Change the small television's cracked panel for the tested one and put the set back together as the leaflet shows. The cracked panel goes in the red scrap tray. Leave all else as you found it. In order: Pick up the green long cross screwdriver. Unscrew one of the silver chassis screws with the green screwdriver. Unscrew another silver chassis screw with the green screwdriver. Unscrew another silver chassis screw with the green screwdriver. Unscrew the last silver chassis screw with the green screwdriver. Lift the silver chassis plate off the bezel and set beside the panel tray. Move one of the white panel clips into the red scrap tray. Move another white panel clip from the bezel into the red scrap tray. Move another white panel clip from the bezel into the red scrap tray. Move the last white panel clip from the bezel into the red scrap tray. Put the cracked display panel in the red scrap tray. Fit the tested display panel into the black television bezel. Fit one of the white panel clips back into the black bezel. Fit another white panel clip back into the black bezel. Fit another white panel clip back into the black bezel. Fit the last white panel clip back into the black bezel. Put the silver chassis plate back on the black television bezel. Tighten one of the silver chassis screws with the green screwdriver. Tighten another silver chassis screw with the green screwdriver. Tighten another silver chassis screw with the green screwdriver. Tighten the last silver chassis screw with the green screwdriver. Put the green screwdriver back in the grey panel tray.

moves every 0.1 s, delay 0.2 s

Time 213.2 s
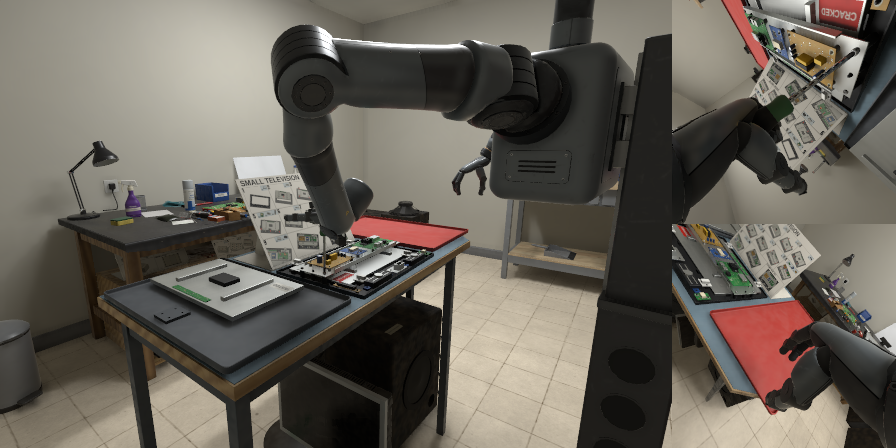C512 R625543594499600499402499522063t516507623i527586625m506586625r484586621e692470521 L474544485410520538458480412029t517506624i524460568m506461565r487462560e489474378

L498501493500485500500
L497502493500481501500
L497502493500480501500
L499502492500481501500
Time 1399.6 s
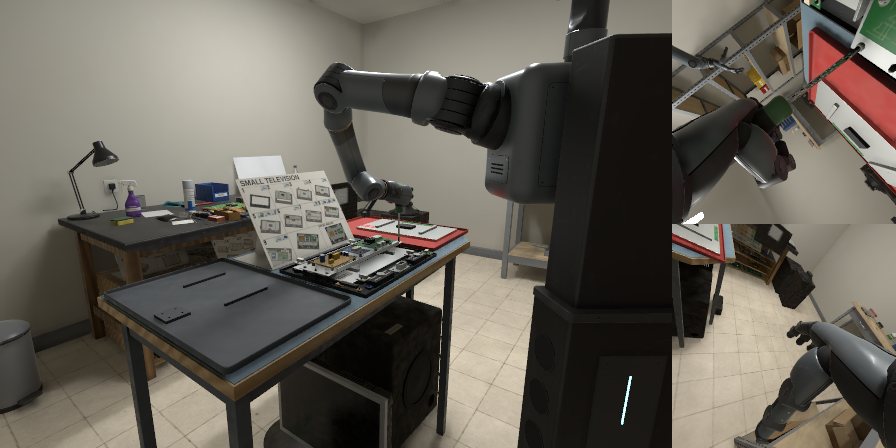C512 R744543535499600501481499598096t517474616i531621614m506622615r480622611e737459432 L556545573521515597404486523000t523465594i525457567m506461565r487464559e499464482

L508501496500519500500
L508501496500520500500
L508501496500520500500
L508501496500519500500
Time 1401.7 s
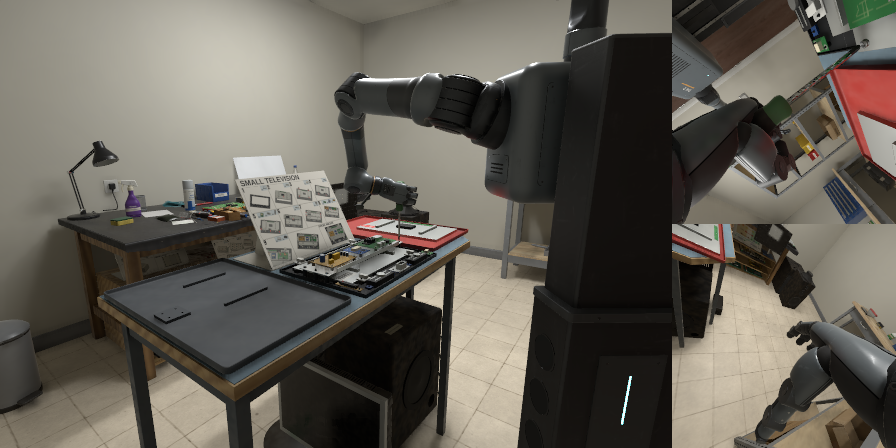C512 R744543536499600501481499598096t517474616i531621614m506622615r480622611e737458432 L566543567579516559442485580000t523465594i525456567m506460566r487464560e511467497

L494501506500481500500
L493500506500481500500
L493501505500482500500
L493500505500482500500
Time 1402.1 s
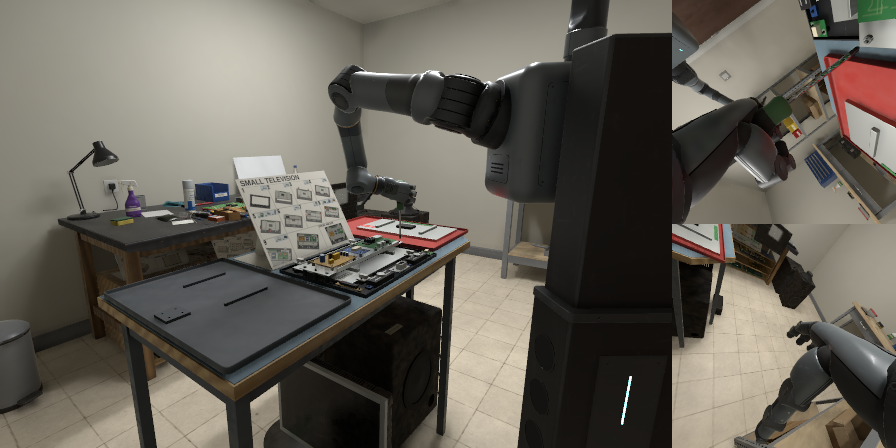C512 R744543536499600501481499598096t517474616i531621614m506622615r480622611e737458432 L564543571561516577424485563000t523465594i525457567m506461565r487464559e507463492

L493499504500482500500
L493499503500482500500
L492499502500482500500
L490500501500481500500
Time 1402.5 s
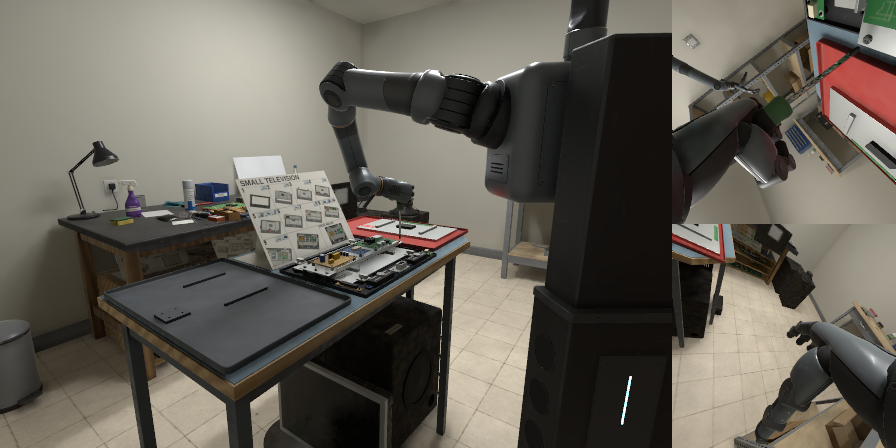C512 R744543536499600501481499598096t517474616i531621614m506622615r480622611e737458432 L560543573537516591410485540000t523465594i525457567m506461565r487464559e502463485

L489500502500481500500
L490500501500482500500
L491500500500482500500
L492500500500482500500
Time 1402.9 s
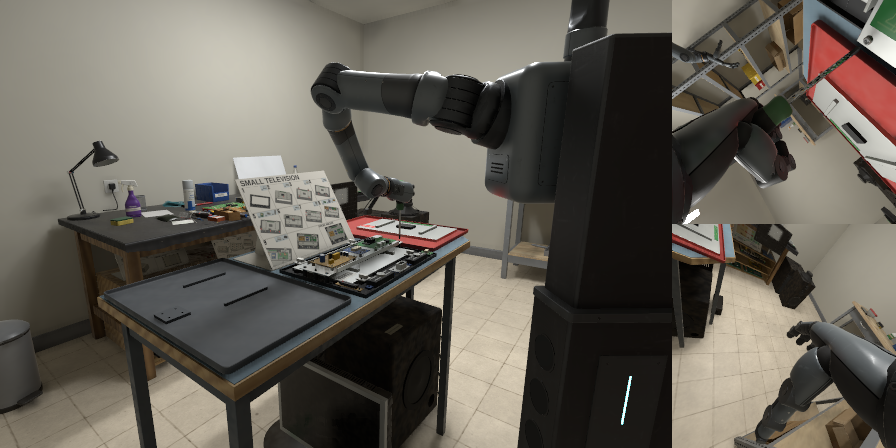C512 R744543535499600501481499598096t517474616i531621614m506622615r480622611e737458432 L555543575510516598402485513000t523465594i525457567m506461565r487464559e497465479

L491499500500482500500
L491498499501482500500
L491499498501481500500e500504502
L491499498501481500500
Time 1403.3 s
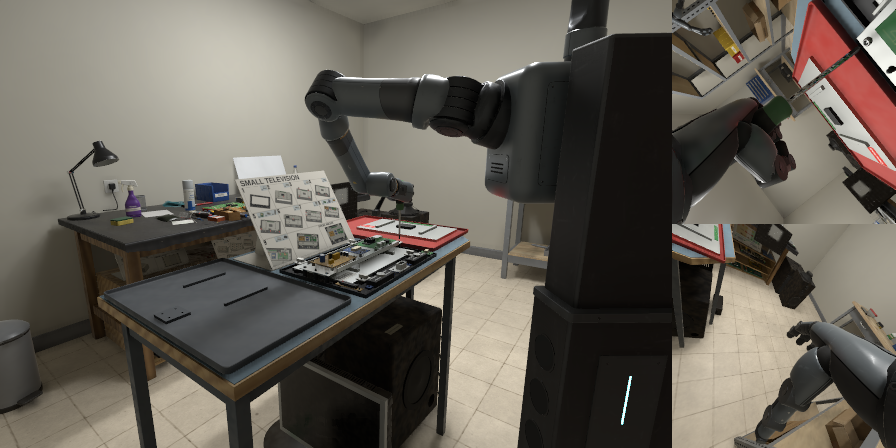C512 R744543535499600501481499598096t517474616i531621614m506622615r480622611e737458432 L550543575483516597402485486000t523465594i525457567m506461565r487464559e494470474

L490499497500481500500
L491500496500481500500
L493500496501483500500
L496500497501489500500
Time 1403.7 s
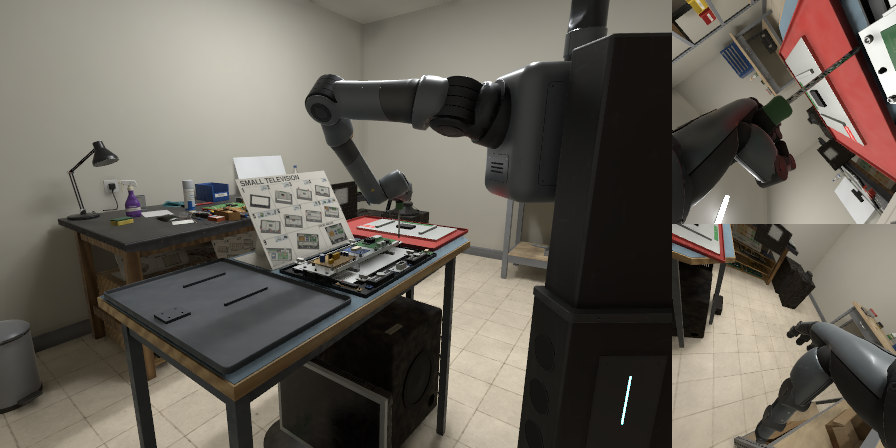C512 R744543536499600501481499598096t517474616i531621614m506622615r480622611e737458432 L544542573457517589410485459000t523465594i525457567m506461565r487464559e494472475

hold
hold
L501500500500500500500
hold
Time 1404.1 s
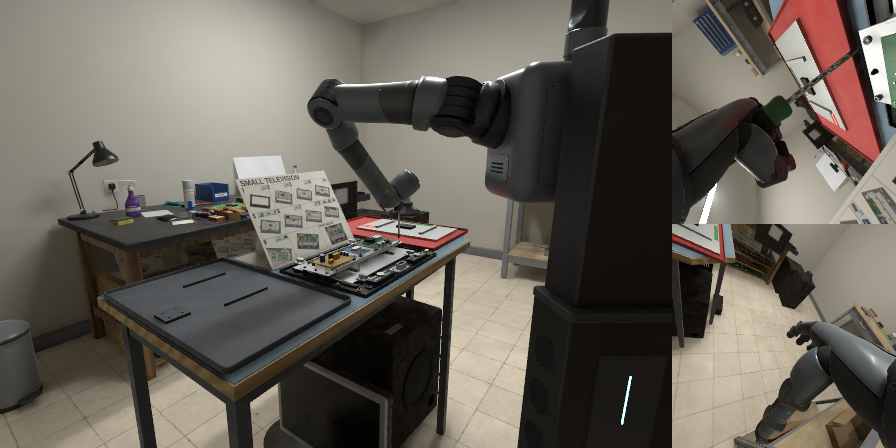C512 R744543536499600501481499598096t517474616i531621614m506622615r480622611e737458432 L542543572443516580418485445000t523465594i525457567m506461565r487464559e495474478

L500499500500499500500
L497499498500492500500
L495499496500485500500
L494500494500482500500e509505515
L493500493499481500500
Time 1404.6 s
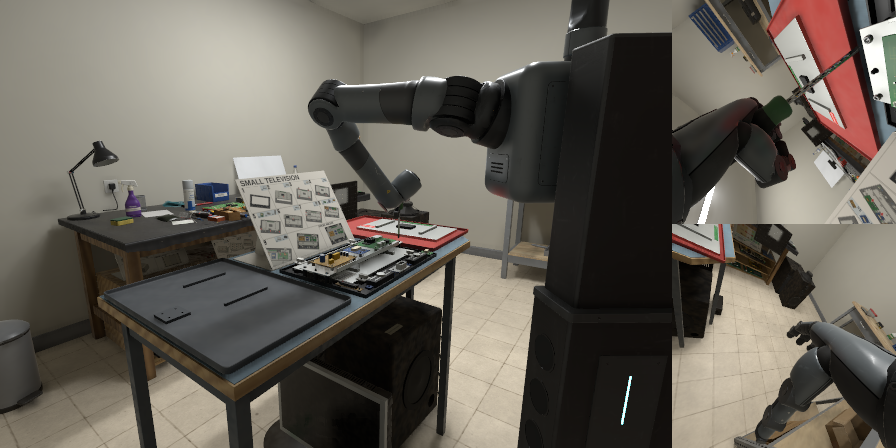C512 R744543535499600501481499598096t517474616i531621614m506622615r480622611e737458432 L541542571439516578421485441000t523465594i525457567m506461565r487464559e496474479

L494499494499481500500
L494499494500481500500
L495500493500481500500
L496500492500481500500
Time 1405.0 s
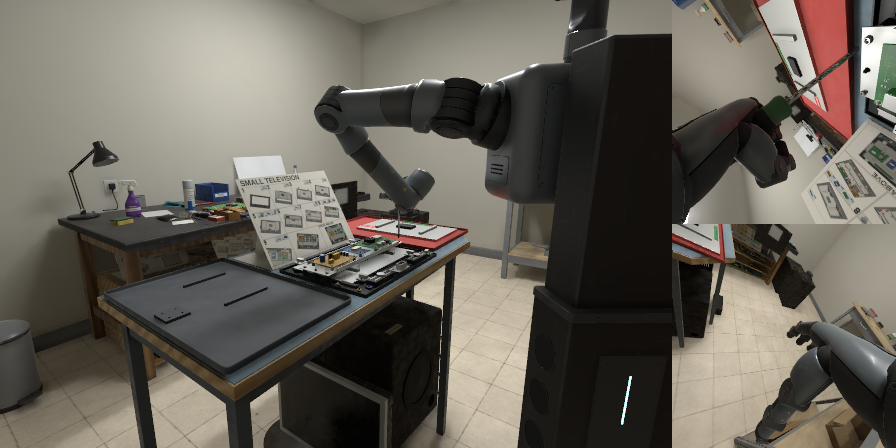C512 R744543535499600501481499598096t517474616i531621614m506622615r480622611e737459432 L538542568420517558440485422000t523465594i525457567m506461565r487464559e499477485

L496500492500481501500
L496499492500481500500
L496499492500481500500e514509514
Re500498501 L497499492500481500500e515508514
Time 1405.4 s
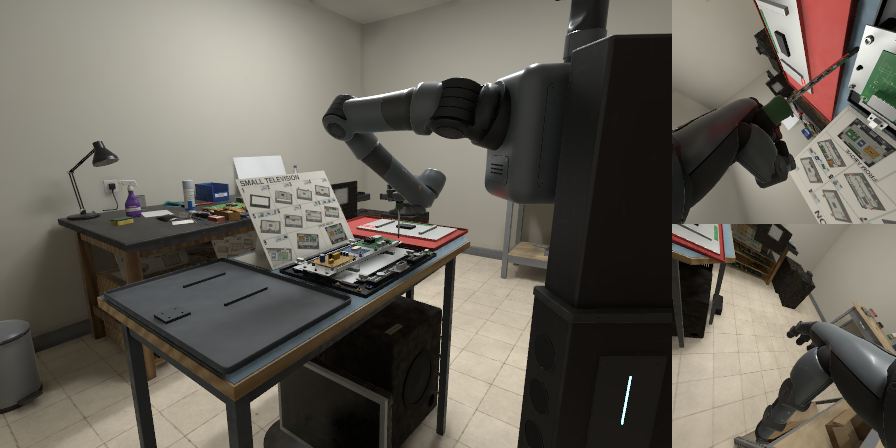C512 R744543535499600501481499598096t517474616i531621614m506622615r480622611e737459432 L535542564407516534464484408000t523465594i525457567m506461565r487464559e504482492

L498500491500481500500e514509513
L499500491500481500500
L501499491500481500500e518498515
L502501490500482500500e530470525
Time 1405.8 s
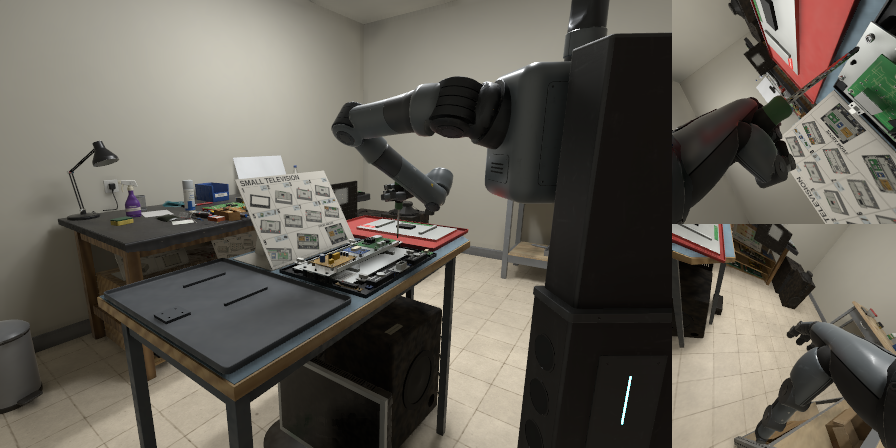C512 R744543535499600501481499598096t517474616i531621614m506622615r480622611e737458432 L533543559402516506491484402000t523465594i525457567m506461565r487464559e510485497

L501499491500482500500e536459525
L500498491501481500500e535466520
L501498491501481499500e532475515
L502500491500481499500e529482512
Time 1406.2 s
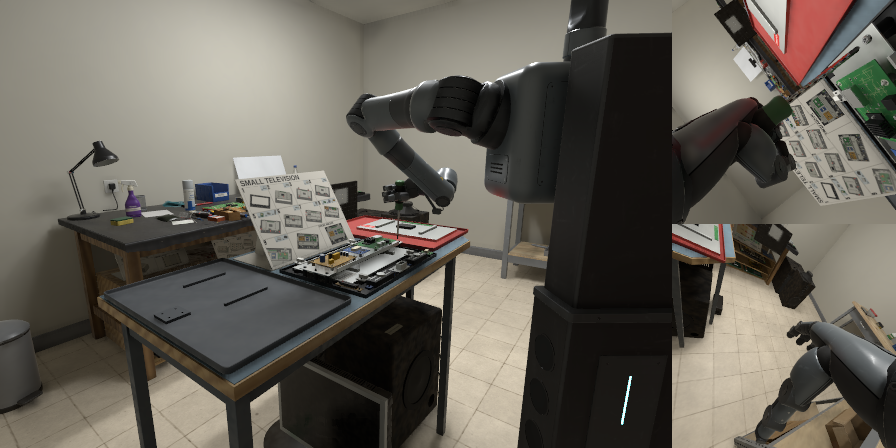C512 R744543535499600501481499598096t517474616i531621614m506622615r480622611e737458432 L534543554403515480518484403000t523465594i525457567m506461565r487464559e521477506

L502501491500481499500e527489510
L503501493500481499500e524492508
L504501494500484499500e520495506
L504500495501488499500e515496504
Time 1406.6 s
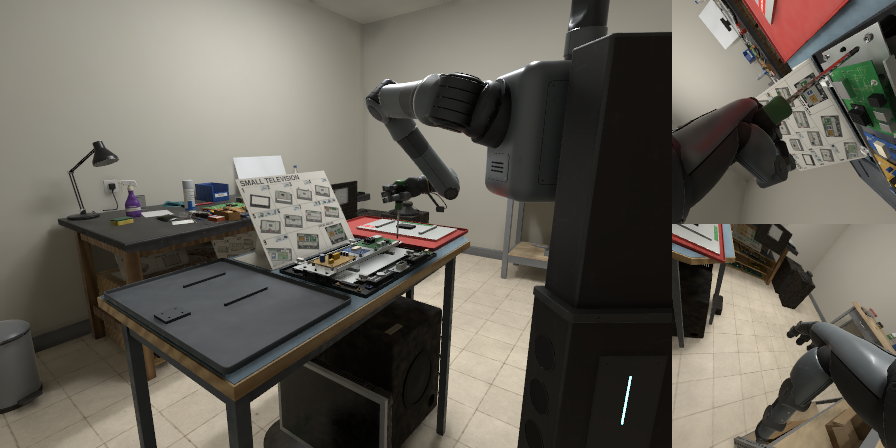C512 R744543535499600501481499598096t517474616i531621614m506622615r480622611e737458432 L535543549413515453545485412000t523465594i525456567m506461565r487464558e534469511

L503499496501490500500e511497502
L501498497500492500500e508498502
Le504498501
hold
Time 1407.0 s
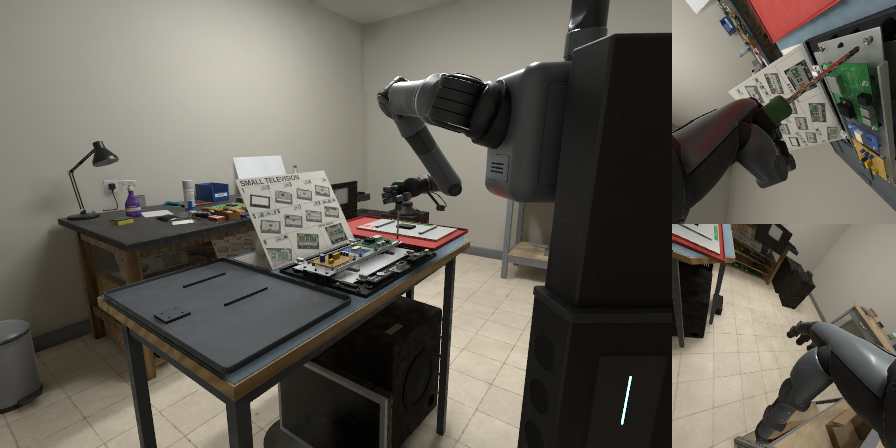C512 R744543536499600501481499598096t517474616i531621614m506622615r480622611e737458432 L537543546424516436562485423000t523465594i525456567m506461565r487464558e541467513

hold
L501500500501500499500
hold
hold
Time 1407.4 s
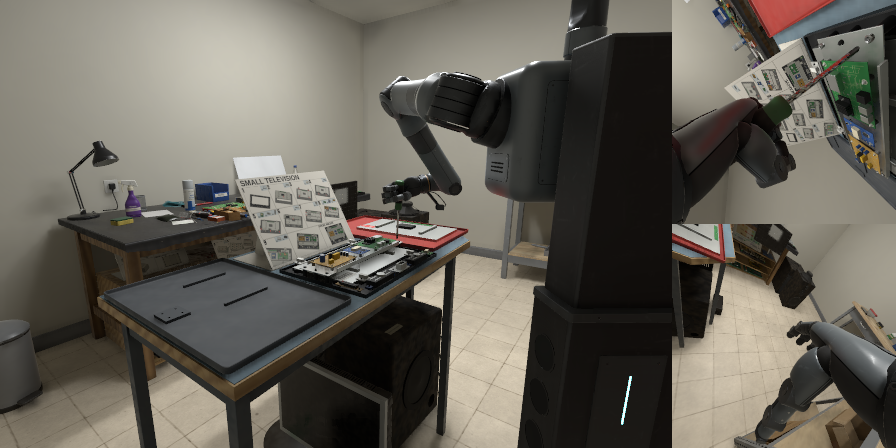C512 R744543536499600501481499598096t517474616i531621614m506622615r480622611e737458432 L537543545427515434564485425000t523464594i525456567m506461565r487464558e542467514

hold
L500500501500500499500e505496500
L501501501499500498500e507494500
L502500500e506494500
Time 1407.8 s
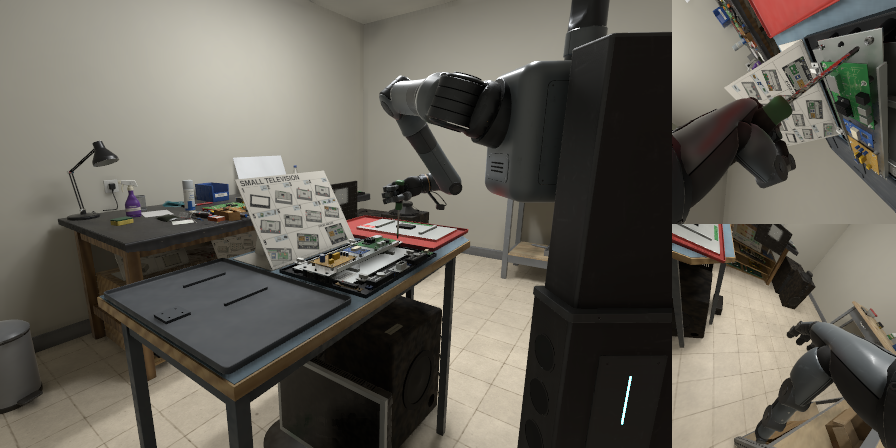C512 R744543535499600501481499598096t517474616i531621614m506622615r480622611e737458432 L537543545427517434564484425000t523464594i525456567m506461565r487464558e542467514

hold
hold
hold
L501502499
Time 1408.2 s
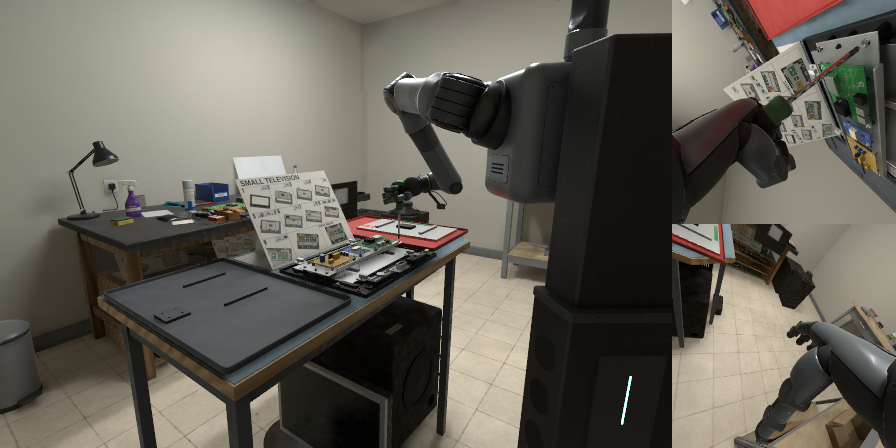C512 R744543535499600501481499598096t517474616i531621614m506622615r480622611e737458432 L538543545427517434564483425000t523464594i525456567m506461565r487464558e545465514

L501504498501500500500
L501504498
L501504499
L500503500
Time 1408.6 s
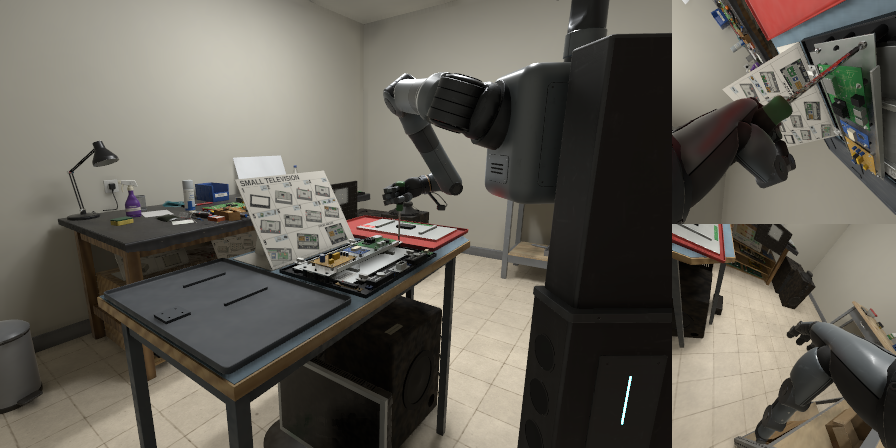C512 R744543535499600501481499598096t517474616i531621614m506622615r480622611e737458432 L538544545427517434564484425000t523464594i525456567m506461565r487464558e545465514

L500503500
hold
Lm500498500r500498501
Lm500497500r500496502
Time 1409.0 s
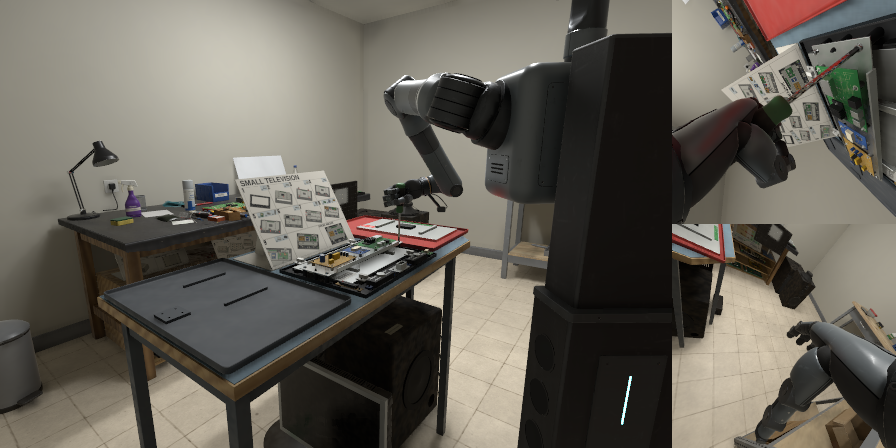C512 R744543535499600501481499598096t517474616i531621614m506622615r480622611e737458432 L538545545427518434564484425000t523464594i525456567m506461565r487464558e545466514

Lm500496499r500495503
L500501500r500494502
Lm500498496
Lm500499494r500496500
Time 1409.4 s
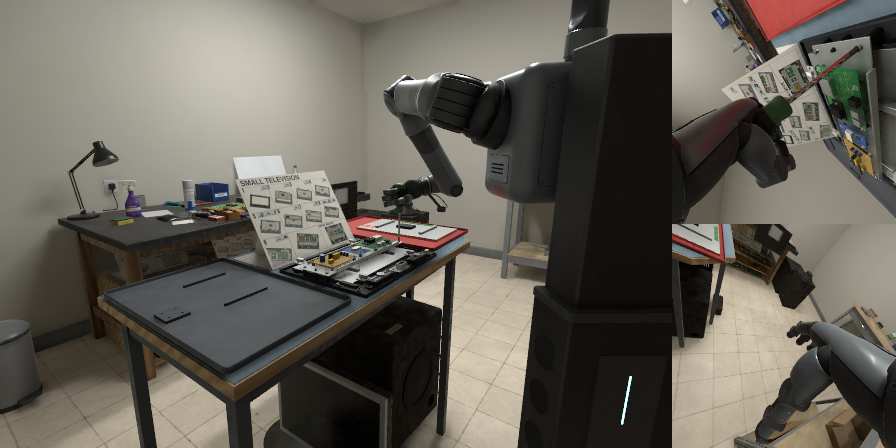C512 R744543535499600501481499598096t517474616i531621614m506622615r480622611e737458432 L538545545427518434564484425000t523464594i525455568m506459567r487462560e545466514

hold
L500502500499501500500
L500502500499502500500m500502497r500503498
L500503501500503500500m500503495r500504496
L499503502500505500500m500503494r500504496
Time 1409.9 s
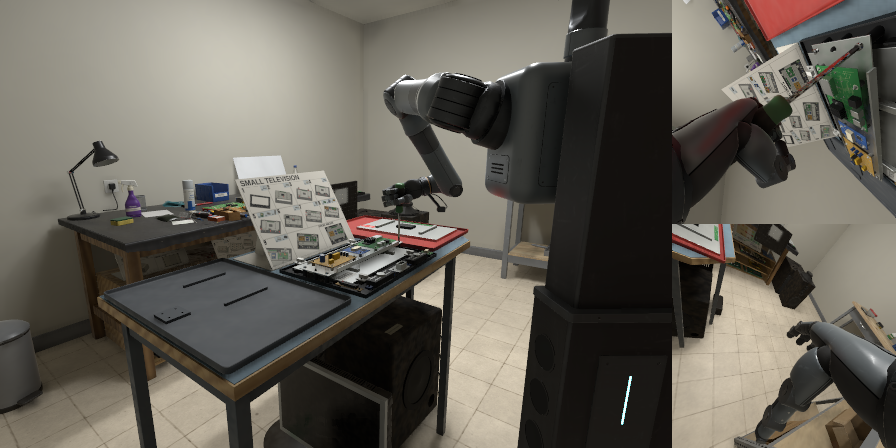C512 R744543535499600501481499598096t517474616i531621614m506622615r480622611e737458432 L538545545427518434564484425000t523464594i525455568m506458567r487461561e545466514

L497502503499507500500m500502493r500502495
L497502504499509501500m500500493r500500496
L497502504499510501500m500498494r500497498
L497502504499511501500
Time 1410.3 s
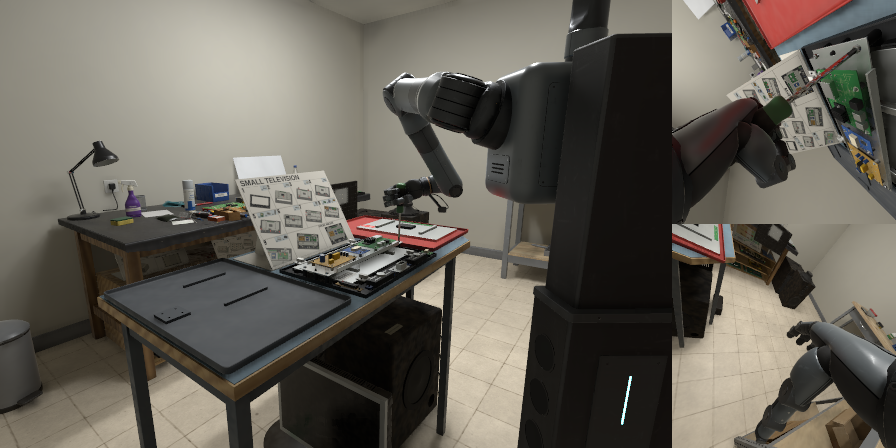C512 R744543535499600501481499598096t517474616i531621614m506622615r480622611e737458432 L538546546421518441557484419000t523465594i525457567m506462565r487465559e544465514

L497502505499512501500
L497502506499513501500
L497502508500516501500e500491498
L496501509500518501500e500489497
